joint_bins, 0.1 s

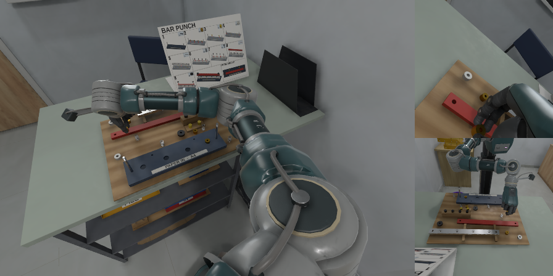R joints 67 45 -68 97 40 -86 69, 626 -201 875, -2 -2 -100, 92 -38 -1, 8, tips 15 36 123, 24 59 125, 6 58 125, -10 43 56, -22 42 51. Torso joints 629. Base. Camera 106 -62 1347, 43 -48 -76, -75 -67 0

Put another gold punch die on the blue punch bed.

125 132 127 145 128 119 136 0 128 128 128 128 128 128 128 128 128 128 128 128 128 128 128 128 128 128 128
